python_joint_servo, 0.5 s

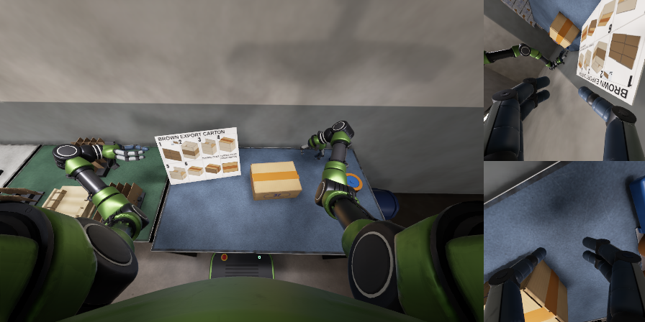R joints 24 34 60 40 -97 89, 643 -394 117, 0 -1 -100, -32 -95 0, 55, tips 0 -37 145, 12 36 147, -12 36 146. L joints 50 28 80 63 -101 -150, 525 441 310, 12 -97 -22, 84 22 -50, 43, tips 0 30 145, 12 -30 147, -12 -30 146. Torso joints 696. Base. Head 0 57. Camera 104 3 889, 54 0 -84, 0 -100 0
right.servo_j([0.421, 0.602, 1.053, 0.699, -1.689, 1.549])
right.gripper.move(0.055)
right.move_thumb(0.000, -0.037, 0.145)
right.move_index(0.012, 0.036, 0.147)
right.move_middle(-0.012, 0.036, 0.146)
left.servo_j([0.867, 0.496, 1.389, 1.095, -1.768, -2.612])
left.gripper.move(0.043)
left.move_thumb(0.000, 0.030, 0.145)
left.move_index(0.012, -0.030, 0.147)
left.move_middle(-0.012, -0.030, 0.146)
torso.move(0.696)
base.move(0.000, 0.000, 0.000)
head.move(0.000, 0.996)

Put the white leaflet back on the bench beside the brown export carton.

right.servo_j([0.423, 0.601, 1.054, 0.700, -1.691, 1.547])
right.gripper.move(0.056)
right.move_index(0.012, 0.037, 0.147)
left.servo_j([0.867, 0.493, 1.398, 1.095, -1.769, -2.609])
left.move_thumb(0.000, 0.031, 0.145)
left.move_index(0.012, -0.031, 0.147)
base.move(0.045, 0.070, -0.073)
head.move(0.003, 0.996)
